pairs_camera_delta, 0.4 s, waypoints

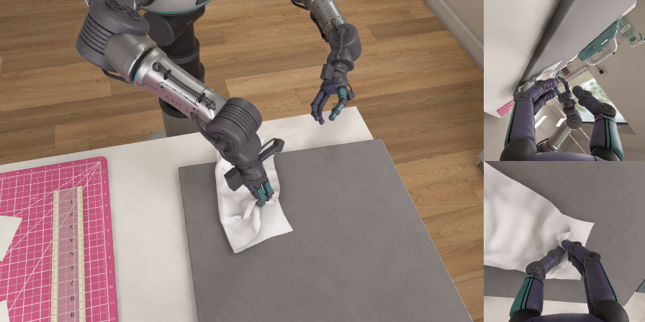R 31 62 692, 24 64 72, 64 45 -62, 0, tips 0 -4 97, 8 2 98, -8 3 98. L 163 -86 791, -29 91 -30, 64 -5 -77, 18, tips 0 15 96, 8 -14 97, -8 -14 97. Camera 1510, 3 -58 -82

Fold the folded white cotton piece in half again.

R: position x=-6 y=-1 z=-2 rotation rx=-1.4 ry=-0.9 rz=-4.1 thumb thumb_x=+0 thumb_y=+14 thumb_z=-8 index index_x=+0 index_y=-11 index_z=-6 middle middle_x=+0 middle_y=-13 middle_z=-7 | L: position x=+0 y=+0 z=+0 grip=-1 thumb thumb_x=+0 thumb_y=+0 thumb_z=+1 index index_x=+0 index_y=+0 index_z=+0 middle middle_x=+0 middle_y=+0 middle_z=+0
